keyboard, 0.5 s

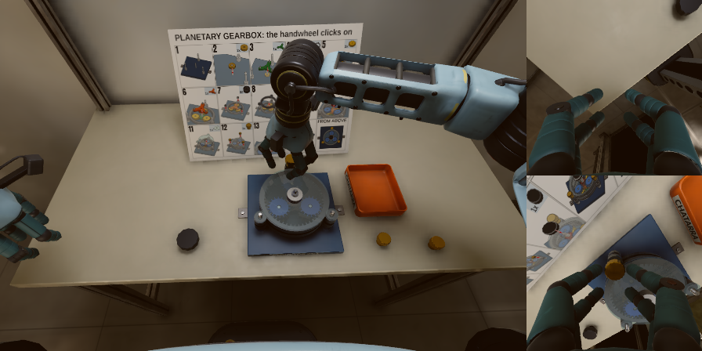R 50 442 333, 0 100 0, 79 0 -61, 31, tips 19 -23 131, 19 24 131, -19 23 131, -19 -23 131. L -374 404 157, 0 100 0, 77 0 -64, 28, tips 19 22 131, 19 -23 131, -19 -22 131, -19 21 131. Base. Head -1 56. Camera 538, 0 83 56, 100 0 0

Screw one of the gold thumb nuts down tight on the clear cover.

R> d20 q62
